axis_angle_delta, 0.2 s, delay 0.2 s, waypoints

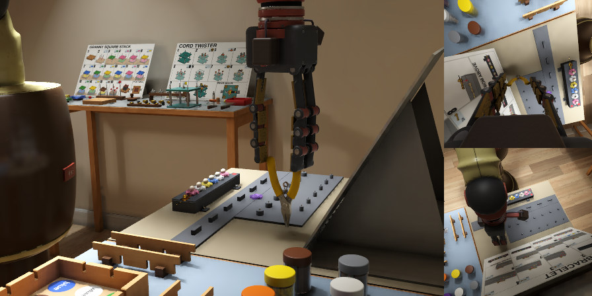R 652 -317 122, 0 0 -100, -82 58 0, 58. Camera 637 -1063 287, -9 97 -21, 100 9 -2

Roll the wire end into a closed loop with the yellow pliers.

position: 0.4 0.5 -0.1; rotation: 0.32 -0.11 -0.94 0.9; gripper: 5.8
